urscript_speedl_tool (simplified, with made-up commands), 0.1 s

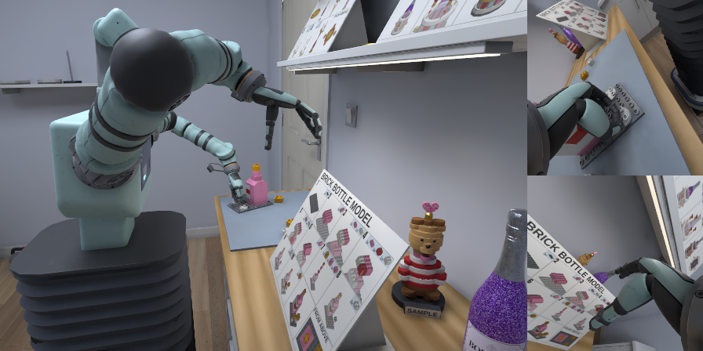R 55 120 643, 21 95 -23, 97 -23 -7, 81, tips 13 -10 103, 18 89 104, 3 89 105. L -116 477 1229, 0 100 0, -54 0 84, 0, tips 14 -35 90, 16 -42 91, 5 -37 53. Base. Camera 504, 0 29 96, 100 2 0

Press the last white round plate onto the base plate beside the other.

right: speedl(in_tool([0.000, 0.000, 0.000, 0.00, 0.00, 0.00]), a=5)
right: rq_move(0)
right: set_thumb([0.000, 0.000, 0.000])
right: set_index([0.000, 0.000, 0.000])
right: set_middle([0.000, 0.000, 0.000])
left: speedl(in_tool([-0.002, -0.004, 0.010, 0.00, 0.00, 0.00]), a=5)
left: rq_move(255)
left: set_thumb([0.000, 0.000, 0.000])
left: set_index([-0.001, 0.009, 0.000])
left: set_middle([0.000, 0.000, 0.000])
set_base([0.000, 0.000, 0.00])
